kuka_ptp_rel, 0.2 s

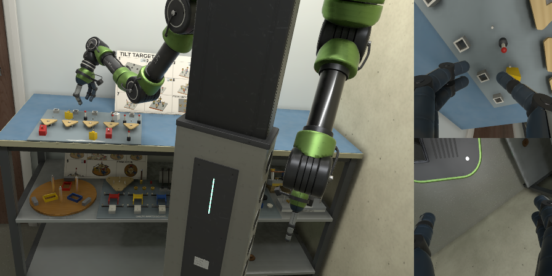R joints 0 -47 123 0 -104 0, 129 -220 758, 21 0 -98, 98 0 21, 126, tips 0 -75 146, 12 74 147, -12 74 147. L joints 66 30 79 -37 -110 -79, 269 770 941, 12 15 -98, -99 7 -11, 36, tips 0 27 146, 12 -26 147, -12 -26 147. Torso joints 653. Base. Camera -948 -214 1509, 86 28 -42, 36 -93 12

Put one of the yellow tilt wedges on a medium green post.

R: PTP_REL {A1 0.23, A2 0.02, A3 -0.03, A4 -0.09, A5 0.00, A6 -0.24}
L: PTP_REL {A1 2.78, A2 6.79, A3 -13.01, A4 -1.25, A5 0.19, A6 0.51}
